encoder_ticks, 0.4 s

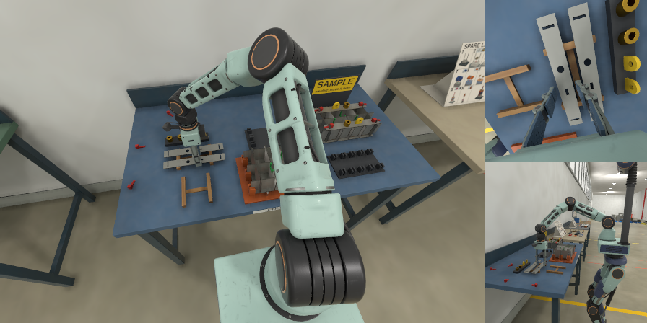R joints 8 63 45 88 -53 52 -34, 547 201 42, 0 0 -100, 100 -1 0, 46. Torso joints 402. Base. Camera -8 121 729, 58 -12 -81, -20 -98 0
2142,2763,2565,3054,1443,2641,1666,46,402,0,0,2048

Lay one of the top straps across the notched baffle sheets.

2142,2771,2562,3055,1434,2634,1674,46,401,0,0,2048
